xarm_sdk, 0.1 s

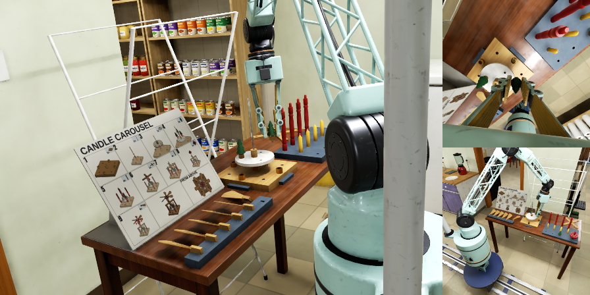R 394 -599 146, -10 18 -98, -93 -37 3, 29. Base. Camera -14 801 579, 37 -87 -31, -93 -36 -11
arm.set_servo_cartesian([393.9, -598.7, 145.9, 178.1, 11.8, -68.5])
arm.set_gripper_position(140)
base.move(0.0, 0.0, 0.0)

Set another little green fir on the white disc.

arm.set_servo_cartesian([426.4, -586.7, 136.9, 179.1, 11.6, -72.3])
arm.set_gripper_position(4)
